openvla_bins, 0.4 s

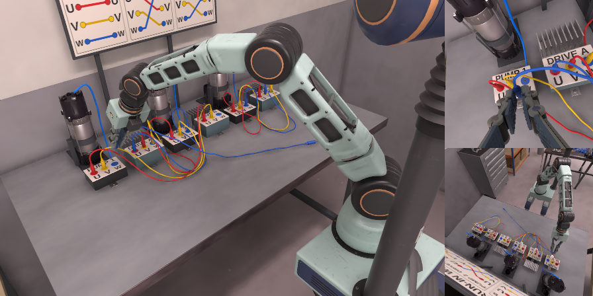R -320 -22 1041, -43 51 75, 74 -27 61, 11. Base. Camera 715, -4 -82 -56

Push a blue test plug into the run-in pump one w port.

107 151 169 166 101 111 0 128 128 128
